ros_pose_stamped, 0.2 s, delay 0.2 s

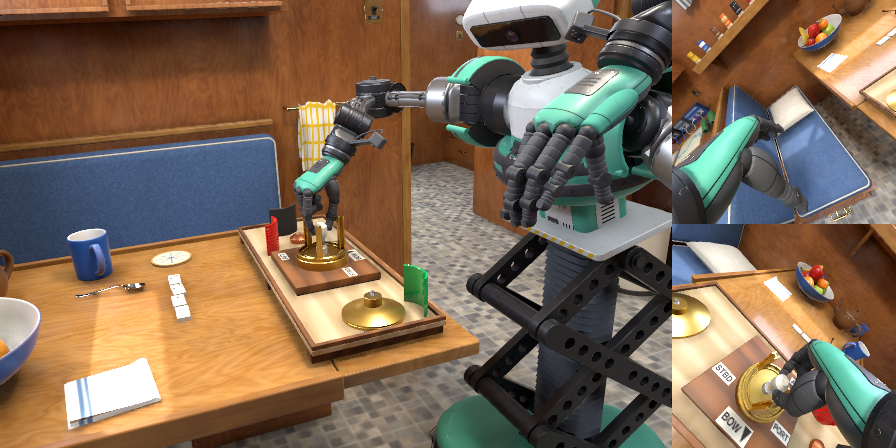R 494 -152 119, -1 1 -100, 97 25 -1, 11, tips 14 29 124, 15 64 126, 6 45 62, -10 43 56, -22 41 51. L 410 400 300, 0 0 -100, -100 0 0, 96, tips 15 12 123, 21 -106 124, 4 -106 125, -13 -107 122, -28 -104 102. Base. Camera 807 832 471, -31 -89 -32, -94 35 -5
right_pose: {position: {x: 0.4943, y: -0.1522, z: 0.1190}, orientation: {x: -0.613, y: -0.790, z: 0.000, w: 0.005}}
right_gripper: {position: 0.0111}
right_thumb: {thumb_x: 0.0140, thumb_y: 0.0285, thumb_z: 0.1240}
right_index: {index_x: 0.0154, index_y: 0.0642, index_z: 0.1258}
right_middle: {middle_x: 0.0063, middle_y: 0.0451, middle_z: 0.0624}
right_ring: {ring_x: -0.0101, ring_y: 0.0426, ring_z: 0.0557}
right_little: {little_x: -0.0220, little_y: 0.0415, little_z: 0.0507}
left_pose: {position: {x: 0.4098, y: 0.3999, z: 0.3004}, orientation: {x: 0.707, y: -0.707, z: 0.000, w: 0.000}}
left_gripper: {position: 0.0960}
left_thumb: {thumb_x: 0.0151, thumb_y: 0.0120, thumb_z: 0.1231}
left_index: {index_x: 0.0211, index_y: -0.1057, index_z: 0.1242}
left_middle: {middle_x: 0.0040, middle_y: -0.1062, middle_z: 0.1253}
left_ring: {ring_x: -0.0125, ring_y: -0.1069, ring_z: 0.1215}
left_little: {little_x: -0.0281, little_y: -0.1044, little_z: 0.1022}
base: {forward: 0.0000, left: 0.0000, turn_left: 0.000}

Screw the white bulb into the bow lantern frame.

right_pose: {position: {x: 0.4944, y: -0.1521, z: 0.1176}, orientation: {x: -0.906, y: -0.422, z: 0.000, w: 0.004}}
right_gripper: {position: 0.0000}
right_thumb: {thumb_x: 0.0159, thumb_y: 0.0382, thumb_z: 0.1217}
right_index: {index_x: 0.0170, index_y: 0.0508, index_z: 0.1212}
right_ring: {ring_x: -0.0102, ring_y: 0.0428, ring_z: 0.0554}
right_little: {little_x: -0.0216, little_y: 0.0415, little_z: 0.0507}
left_pose: {position: {x: 0.4099, y: 0.3999, z: 0.3005}, orientation: {x: 0.707, y: -0.707, z: 0.000, w: 0.000}}
base: {forward: -0.0001, left: 0.0000, turn_left: 0.000}
